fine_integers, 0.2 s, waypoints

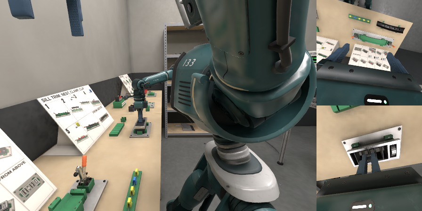R 325 -350 73, 0 0 -100, -1 -100 0, 12. L 359 211 456, 0 0 -100, 0 100 0, 110. Base. Camera 193 468 386, 3 -96 -27, -100 -2 -2
32496,-34986,7280,31396,-104,50,1206,35941,21103,45627,-24,31411,-13,11000,0,0,0

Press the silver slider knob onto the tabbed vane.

32502,-34987,7073,31396,-125,10,49,35945,21109,45607,-26,31413,-15,11000,-1,-1,0
